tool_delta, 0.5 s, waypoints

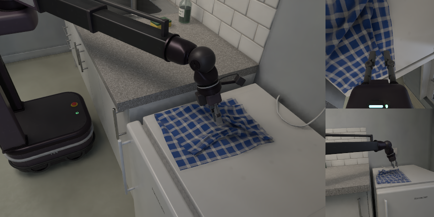R 181 537 558, 33 91 -25, 17 -32 -93, 18. Camera 1473, 2 66 75, 100 -3 0

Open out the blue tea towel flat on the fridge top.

R407500499543476454500
